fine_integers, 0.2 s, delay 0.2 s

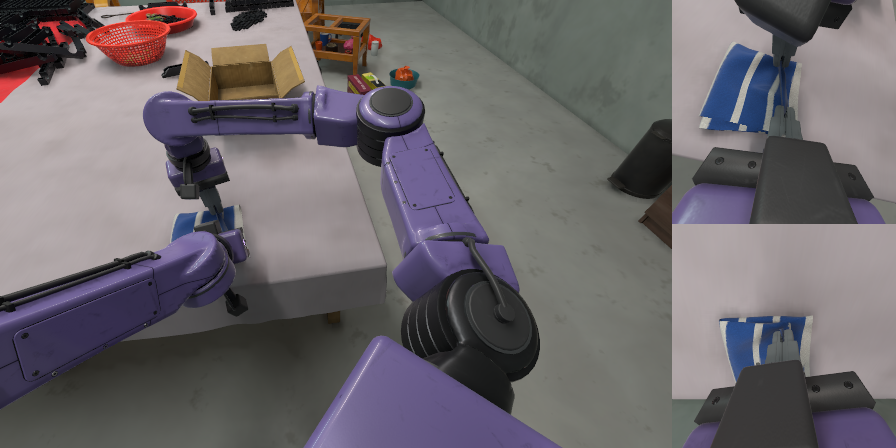R 578 -314 41, 4 -8 -100, -51 -86 5, 3. L 485 -260 44, 56 -52 -64, -63 -78 8, 3. Camera 96 -66 509, 39 -55 -74, -82 -57 0
57846,-31429,4137,29622,-8127,900,344,48548,-26038,4434,24401,-8128,10917,292

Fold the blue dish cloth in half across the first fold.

57069,-32512,2798,29614,-8134,894,2838,47354,-27392,2910,24405,-8125,10922,2928
